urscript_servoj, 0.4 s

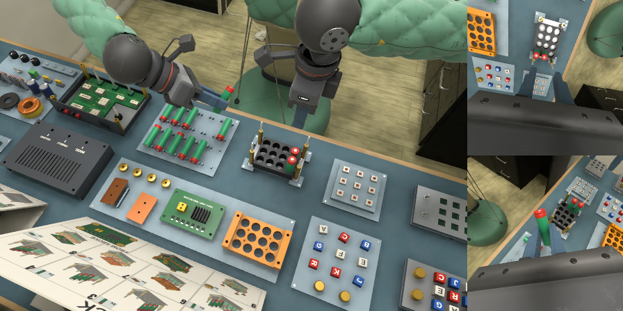R joints 105 39 -101 102 -32 60 -95, 709 10 139, -34 70 -63, 70 63 33, 17. L joints 106 46 -87 108 104 -100 153, 721 187 191, 0 0 -100, -100 0 0, 32. Torso joints 455. Base. Camera 1134 222 698, -47 -21 -86, -38 93 -1
servoj([1.8337, 0.6869, -1.7699, 1.7857, -0.5658, 1.0451, -1.6517]) # right
rq_move(216) # right
servoj([1.8469, 0.8088, -1.5203, 1.8831, 1.8198, -1.7393, 2.6755]) # left
rq_move(181) # left
set_torso([0.455])
set_base([0.000, 0.000, 0.0000])

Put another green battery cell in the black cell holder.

servoj([1.7394, 0.7035, -1.7049, 1.8073, -0.4303, 0.8695, -1.5735]) # right
rq_move(255) # right
servoj([1.8536, 0.7720, -1.5188, 1.8705, 1.8288, -1.7382, 2.7008]) # left
set_torso([0.453])
set_base([0.000, 0.000, 0.0002])
